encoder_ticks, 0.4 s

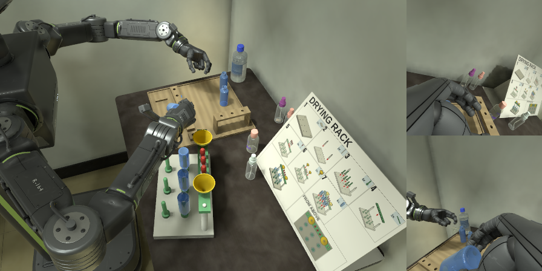R joints 91 67 -99 124 96 -15 45, 467 -79 227, -12 78 -61, 93 30 20, 27, tips 13 17 105, 20 57 105, 5 56 106, -8 34 50, -18 34 46. L joints 52 52 -53 92 111 -37 40, 589 138 186, -10 -94 -32, -99 5 16, 32, tips 13 -17 105, 20 -62 106, 6 -62 105, -8 -34 56, -18 -33 50. Torso joints 639. Base. Camera 383 -762 875, 15 65 -75, 97 -24 -1
3087,2807,926,3456,3136,1878,2563,27,13,17,105,20,57,105,5,56,106,-8,34,50,-18,34,46,2639,2642,1450,3093,3305,1632,2500,32,13,-17,105,20,-62,106,6,-62,105,-8,-34,56,-18,-33,50,639,0,0,2048

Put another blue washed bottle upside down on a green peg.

3065,2916,1034,3462,3402,1652,2128,12,13,25,103,19,53,105,5,52,105,-8,35,50,-18,34,46,2778,2603,1349,3056,3097,1542,2581,31,13,-17,105,20,-62,106,6,-62,105,-8,-34,56,-18,-33,50,639,0,0,2048
